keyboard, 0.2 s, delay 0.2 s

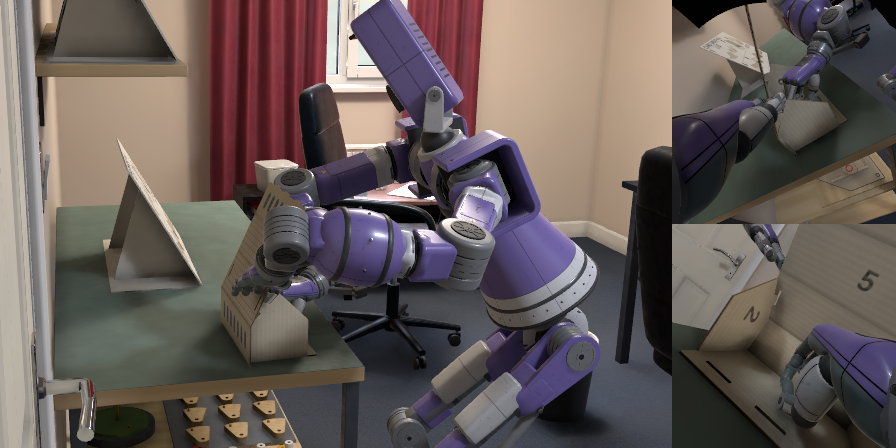R -116 628 1602, -45 79 -41, -60 -61 -52, 0, tips 16 42 106, 19 51 108, 7 45 63, -10 43 56. L -95 543 1427, -3 100 8, 37 8 -93, 29, tips 56 -104 74, 23 -143 97, 4 -153 102, -17 -145 97. Base. Camera 1460, 1 25 97, 100 -3 0

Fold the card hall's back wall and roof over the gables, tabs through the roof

L> d4 f2 w1 index 1 0 0
